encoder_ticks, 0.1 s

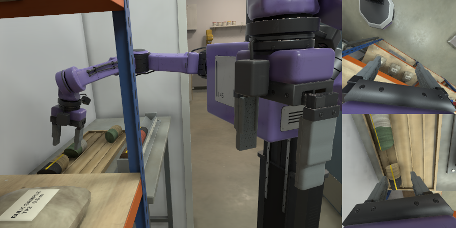R joints 97 38 79 83 -68 -94 8, 619 -212 111, 21 -9 -97, -89 40 -23, 62. L joints 135 97 77 126 0 -164 108, 329 401 270, 0 0 -100, 0 100 0, 94. Torso joints 758. Base. Camera 527 618 403, -30 -91 -27, -94 33 -5
3151,2485,2942,2995,1273,980,2140,62,3579,3152,2925,3481,2043,183,3272,94,758,0,0,2048

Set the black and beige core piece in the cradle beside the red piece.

3102,2408,2949,2873,1224,1031,2088,62,3578,3151,2926,3481,2046,182,3274,94,758,0,0,2048
